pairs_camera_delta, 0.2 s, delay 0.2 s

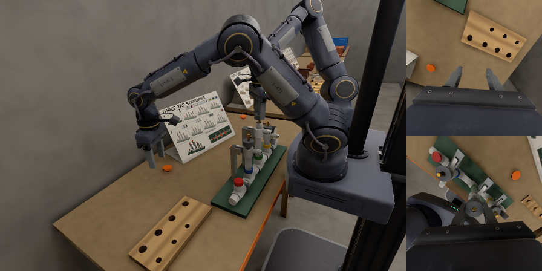R 225 -83 863, 9 89 45, -20 -43 88, 38. L -157 81 732, 9 89 45, -28 46 -84, 56. Base. Camera 628, -9 -89 -45

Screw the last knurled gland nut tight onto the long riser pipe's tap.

R: position x=+0 y=+9 z=+6 rotation rx=-0.8 ry=-6.6 rz=-3.0 grip=-10 | L: position x=+0 y=+0 z=+0 | base forward=+0 left=+0 turn_left=+0.0
